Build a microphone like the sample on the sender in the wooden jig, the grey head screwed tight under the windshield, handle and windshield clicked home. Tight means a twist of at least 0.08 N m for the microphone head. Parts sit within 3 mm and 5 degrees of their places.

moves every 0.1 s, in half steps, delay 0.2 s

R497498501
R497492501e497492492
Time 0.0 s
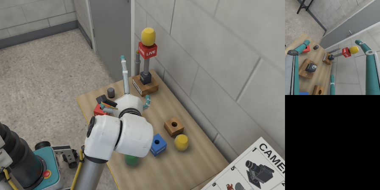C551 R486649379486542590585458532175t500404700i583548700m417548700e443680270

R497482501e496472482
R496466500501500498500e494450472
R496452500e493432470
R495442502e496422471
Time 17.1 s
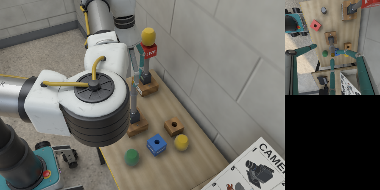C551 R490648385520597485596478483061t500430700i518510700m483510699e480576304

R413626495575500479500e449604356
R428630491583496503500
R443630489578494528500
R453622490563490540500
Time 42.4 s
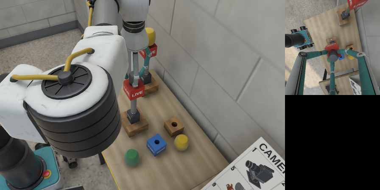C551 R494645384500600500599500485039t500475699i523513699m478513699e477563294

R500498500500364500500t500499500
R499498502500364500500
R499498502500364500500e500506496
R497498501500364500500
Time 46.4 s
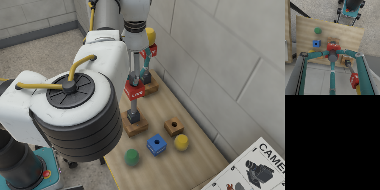C551 R495645383500600500506500600028t500480698i519510699m483510699e477566294

R496496500500642500500
R495498502500642500500
R495498502500642500500e498492499
R495498502500642500500i486495496
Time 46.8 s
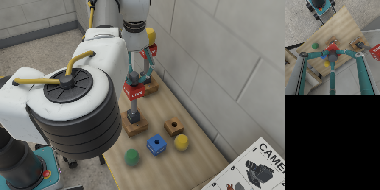C551 R494645383500600500580500560028t500480698i519510699m483510699e477565294

R495498502500642500500
R495496502500642500500e498490499
R496498503500642500500
R498498504500642500500
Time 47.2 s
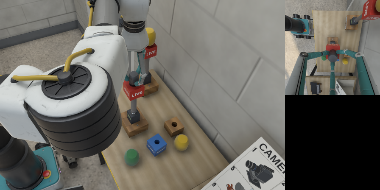C551 R494645384499600500597501477028t500480698i519510699m483510699e477563294

R498498504500636500500
R496498503500594500500
R496496503500548500500
hold
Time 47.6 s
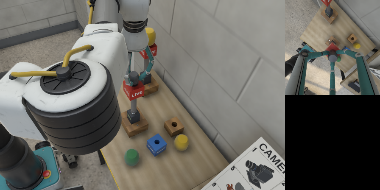C551 R494645384499600500548501412028t500480698i519510699m482510699e476562295

hold
hold
hold
hold
hold
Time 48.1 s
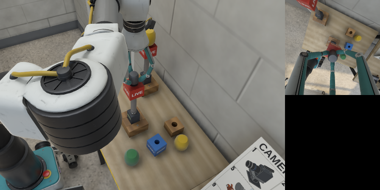C551 R494645384499600500537501407028t500480698i519510699m482510699e477562295

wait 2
R495496502501492498500t500504499i493497498m507496498e498492499
R496496500501476498500t500500499i500500501m500500501e498494499
R496496500500438500500t500499500i501500500m499501500
R496496498500402500500t500498500i502500500m499501500
R498498499500376500500t500498500i502500499m499501499
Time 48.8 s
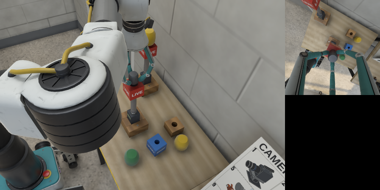C551 R494645384500600501551501414031t500479698i520512700m481511700e476561295

R498498499500366500500t500497500i502501499m498501499e500508496
R498498499498364499500i502501500m497501500
R498496499500364500500i501501500m498501500
R497498501500364500500t500498500m498501500
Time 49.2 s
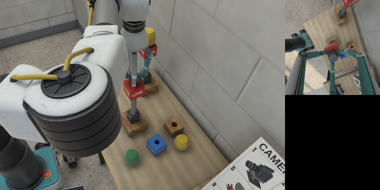C551 R494645384499600500597501474036t500476698i522512699m479512699e476563294

R498498499500364500500t500498501e500508496
R500498500500362500500t500498501m499501500
R499498502500362500500
R499498502500362500500t500499500e501510498
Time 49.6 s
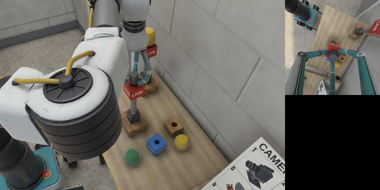C551 R494645383499600500584500554040t500474699i523513699m477513699e477564294

R499498502500364500500
R499496502499364497500
R499498502499364497500e500506496
R499498502500364500500
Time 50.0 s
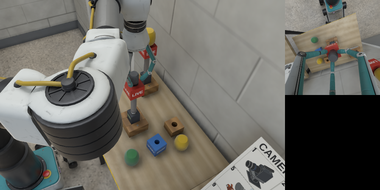C551 R495645384500600500516500599040t500473699i523513699m477513699e477566294

R498498504500364500500
R496498503500364500500e500506500
R496498503500362500500
R496498503498362499500
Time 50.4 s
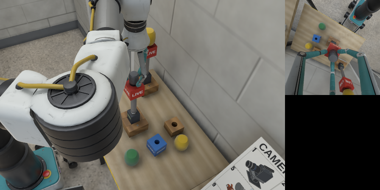C551 R495645384500600500438500578040t500473699i523513699m477513699e477567294

R496496504500362500500e500506496
R496498504500364500500
R496496503500364500500
R495500502501364498500e499506497
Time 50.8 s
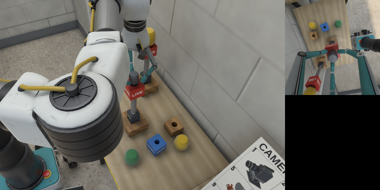C551 R495645384500600500400500506040t500473699i523513699m477513699e477568295

R495498502501370498500
R496498500501410498500
R497494501500454500500
R497496501
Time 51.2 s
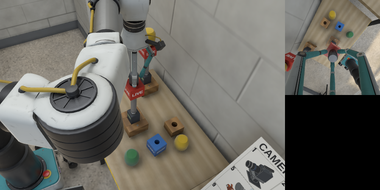C551 R494645384500600500424500435040t500473699i523513699m477513699e477569294

hold
hold
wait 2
R497498501500504500500t500504500i497498500m503498500
R497498501500508500500
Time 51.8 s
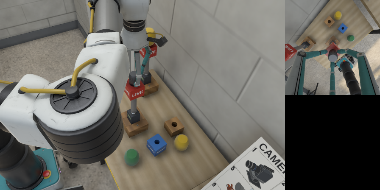C551 R495645384500600500428500431040t500473699i523513699m477513699e477569294

R497498501500514500500t500504500i497498500m503498500
R497498501500522500500t500504500i496498500m503498500
R497498501500540500500t500504500m503498500
R497498501500560500500t500501499
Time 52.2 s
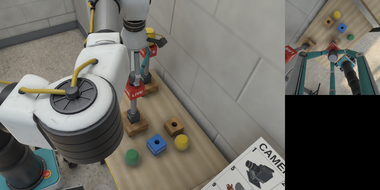C551 R495645384500600500423500437032t500478699i520511699m481511699e477569294

R497498501498592499500t500505498i492496497m508496497e499498497
R497498501498618499500t500506498i490496497m509495497
R499498502500634500500t500507499i490495497m509494497e498488499
R500498500500640500500t500508498i488495497m510493497
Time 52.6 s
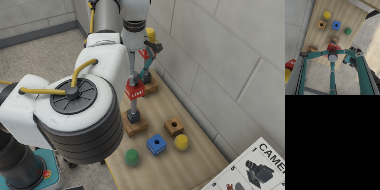C551 R495645384500600500402500481029t500480698i519510699m482511699e477569295

R498496499500640500500t500508498i487494496m511492497
R496498498500642500500t500509497i486493495m512492496
R498498499500642500500e498496495
R496498498500642500500
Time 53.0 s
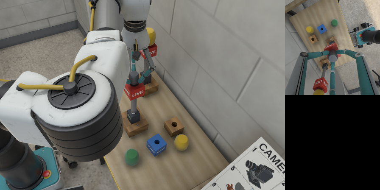C551 R495645384500600500421500562028t500480699i519510699m482510699e477567294

R496496498500642500500e497488496
R496498500498642499500
R496498500498642499500
R496498500500642500500e497492496
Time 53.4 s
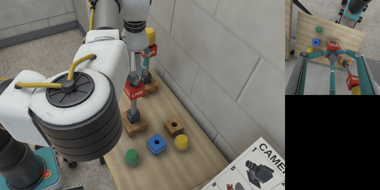C551 R495645384500600500497500600028t500481698i519510699m482510699e477566294

R496498500500642500500
R496496500500642500500
R495496502500642500500e498496495
R495498502500642500500
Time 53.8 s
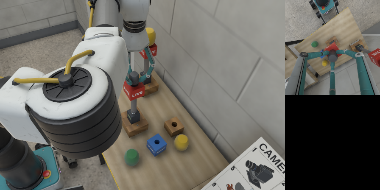C551 R494645383500600500574501567028t500481698i519510699m482510699e477564294

R495498502500642500500e497490496
R495498502500642500500
R496496503500642500500
R496498503501642498500e498492499
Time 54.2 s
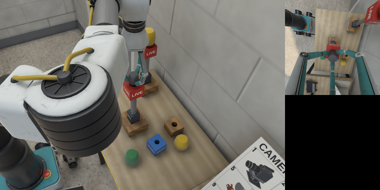C551 R494645384499600500599501487028t500481698i519510699m482510699e476563295

R496498503501642498500
R496496503500634500500e497486501
R496498503500594500500
R498498504500548500500
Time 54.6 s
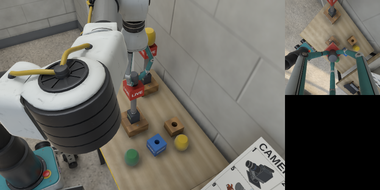C551 R494645384500600500555501417028t500480698i519510699m482510699e476561295

R496496503t500506499i488495497m511493497
Rt500505499i490496497m509494497
hold
R497498501500498500500t500504499i492497498m506496498
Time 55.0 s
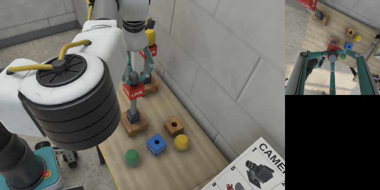C551 R494645384500600500537500407029t500480699i519510699m482510699e476560295

R497498501500490500500t500501499i497499499m502499499
R497498501500476500500t500499500i501500500m500501500
R496498500500440500500t500499500i501500500m499501500
R496498500500402500500t500498500i502500500m499501500
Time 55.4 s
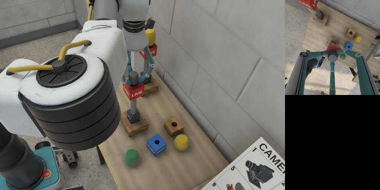C551 R494645384500600500542501409031t500479699i519511699m481511699e476560295

R496498498500376500500t500498500i502501500m498501500e501512494
R496498498500366500500t500497500i503501500m497502500
R498496499500364500500i502501500
R498498499501364498500t500498500e500508496
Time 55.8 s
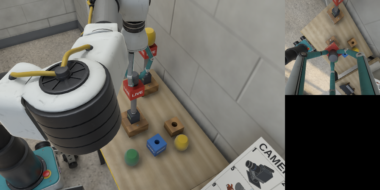C551 R494645384499600500589501454036t500477699i522512699m479512699e476562295

R500498500501364498500t500498500i500501500
R500498500500362500500m499500500
R499498502498362499500t500499501
R500498500498364499500e501510498
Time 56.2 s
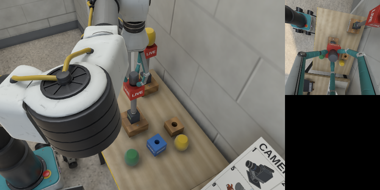C551 R494645384500600500593500535040t500474699i523513699m477513699e477564294

R499498502500364500500
R497496501500364500500e499502497
R499498502500364500500
R499498502500364500500
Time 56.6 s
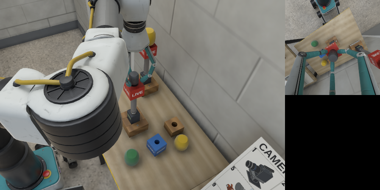C551 R495645384500600500537500593041t500473700i523513699m477513699e477565294

R498498504500362500500
R498498504498362499500e501506498
R496498503498364499500
R496496503501364498500
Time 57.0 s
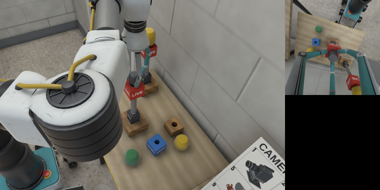C551 R495646384500600500455500589041t500473700i523513699m477513699e477567294

R496498503500364500500e500510496
R496498503500364500500
R496498503500364500500
R496498504500362500500e500508496
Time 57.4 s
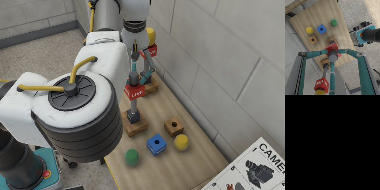C551 R495645384500600500404500527041t500473700i523513699m477513699e477568295

R495496502501362498500
R495496502501370498500
R495498502500410500500
hold
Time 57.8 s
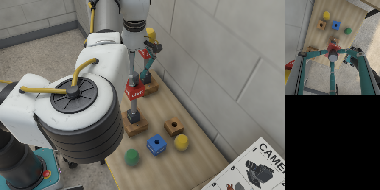C551 R494645384500600501415500447041t500473700i523513699m477513699e477569294

R499498502500486500500
hold
hold
R497496501500504500500t500503500i498499500m502499500e498492499
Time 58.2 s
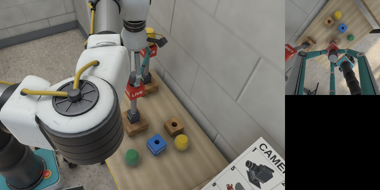C551 R495645385500600500427500431041t500473700i523513699m477513699e477570294

R497496501498508499500t500506500i496498500m504498500
R497496501498516499500i496498500
R497496501500524500500t500504500i496498500m504498500
R496498500500540500500t500501500i499500500m501500500
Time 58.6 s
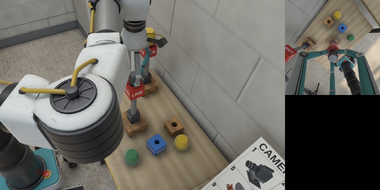C551 R495645384500600500424500434032t500479700i520512699m480511699e477569295

R497498501500560500500t500505498i494497498m505497498
R497498501500590500500t500508497i490495496m509494497
R499498502501614498500i490495497e499496497
R498498499501630498500t500507498i490495497m509494497
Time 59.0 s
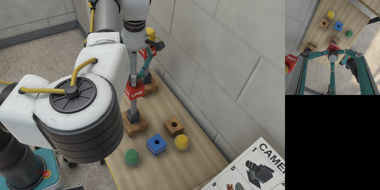C551 R495645384500600500407500464029t500481699i519511699m482511699e477569295

R498498499500636500500t500508498i488494497m510493497
R496498498500640500500t500509497i487493496m512492496e498494495
R498498499500640500500t500510497i486493496m513492496
R497498501500640500500e498490499
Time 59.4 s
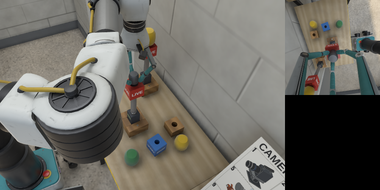C551 R495645384500600500409500542028t500481699i519510699m482511699e477568294

R496498500500638500500
R496498500500638500500
R496498498500638500500e497490496
R496498498500640500500
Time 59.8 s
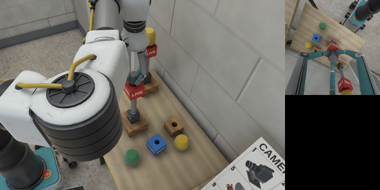C551 R495645384500600500472500596028t500481699i519510699m482511699e477566294

R496498500500640500500
R495498502500640500500
R495498502500640500500e498496495
R495498502500638500500
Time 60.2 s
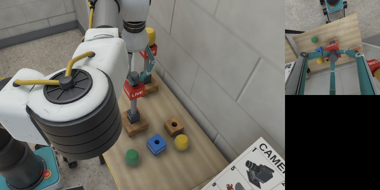C551 R494646384500600500554500584028t500481699i519510699m482511699e477565294

R495498502500630500500e497488496
R497498501500592500500
R497496501500548500500
hold
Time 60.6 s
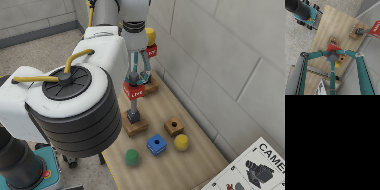C551 R494646384499600500597501523028t500481699i519510699m482511699e477563295

hold
hold
R497498501500524500500i485494496m512491496
R497498501500546500500
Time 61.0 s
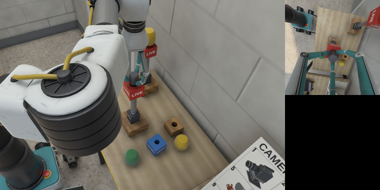C551 R494645384499600500599501517028t500481699i519510699m482511699e476563295

R497498501500556500500
R497498501500550500500
R497498501500544500500
R497498501500542500500
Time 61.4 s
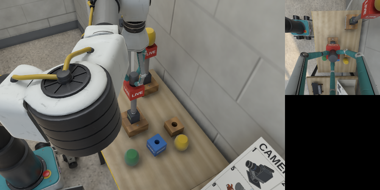C551 R494646384499600500599501488028t500481699i519510699m482511699e477563294

R496498503500542500500e498492499
R496498503500542500500
R496496503500540500500t500509498i483496495m511489496
R497498501500538500500
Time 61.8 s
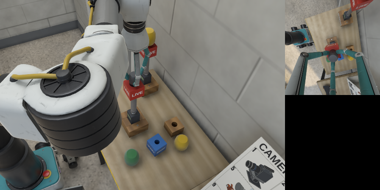C551 R494646384499600500593501464028t500481699i520509699m483512699e476562295

R497498501500532500500i482498495m510487496
R496498500499524497500
R496498500499518497500
R497498501500514500500
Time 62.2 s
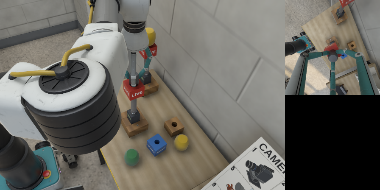C551 R494646384499600500584501446028t500482699i520509699m482511699e476562295

R497498501500500500500i482499495m511489495
hold
Ri481500495
hold
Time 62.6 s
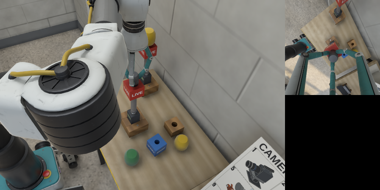C551 R494646384500600500583500444028t500482699i520509699m482510699e476562295

hold
R497498501500500500500t500507498i486497496m510490496
Rt500503499i493500498m504496498
Rt500499500i500501500m499500500
Rt500499500i501501500m499501500
Rt500498500i501501500m499501500
Rt500498500i501501500m498501500
Rt500495500i503503500m496502500
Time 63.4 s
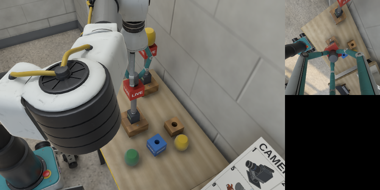C551 R494646384500600500583500445033t500479699i522510699m480512699e476562295

Rt500492500i505504500m495503500
Rt500493500i503504500
hold
R497496501t500498500i500501500
R498480499
